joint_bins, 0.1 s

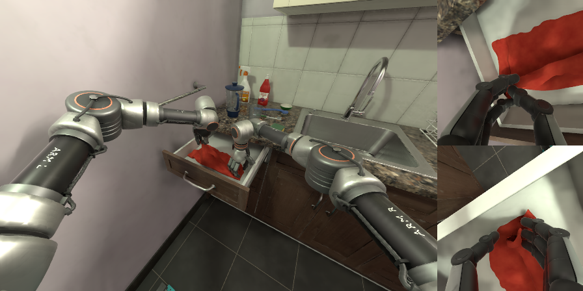R joints 85 -2 -98 36 -89 84 86, 677 -8 76, -1 -6 -100, -67 74 -4, 37, tips 0 -28 145, 23 27 147, 0 27 147, -23 27 147. L joints 103 22 -115 81 83 -73 103, 757 207 181, 31 21 -93, -68 -63 -37, 0, tips 0 5 144, 23 6 144, 0 -11 149, -23 5 144. Torso joints 596. Base. Head 9 36. Camera 136 14 622, 80 13 -59, 16 -99 0

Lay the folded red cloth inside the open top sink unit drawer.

128 127 128 126 128 128 127 90 128 128 128 128 128 128 128 128 128 128 128 128 128 128 128 128 128 128 128 0 128 128 128 128 128 128 128 128 128 128 128 128 128 128 128 128 128 128
